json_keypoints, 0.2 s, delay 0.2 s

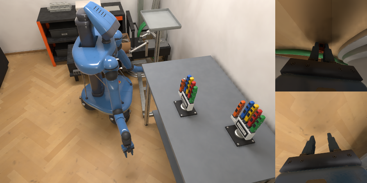R 241 -693 234, 9 -19 -98, 90 44 0, 43. L 522 538 20, 45 35 -82, -62 79 0, 19. Base. Camera 319 -1449 1770, -1 70 -72, 100 2 1
{"right": {"points": [230.6, -671.1, 351.6, 213.4, -707.1, 234.2, 269.6, -679.6, 234.2]}, "left": {"points": [468.9, 495.5, 118.7, 510.3, 553.4, 20.1, 534.5, 522.6, 20.0]}, "base": [0.0, 0.0, 0.000]}

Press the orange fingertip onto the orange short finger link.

{"right": {"points": [230.6, -671.1, 351.5, 213.4, -707.1, 234.1, 269.6, -679.6, 234.1]}, "left": {"points": [470.8, 495.2, 153.6, 515.5, 543.0, 52.5, 528.1, 527.0, 52.6]}, "base": [-0.1, -0.1, 0.000]}
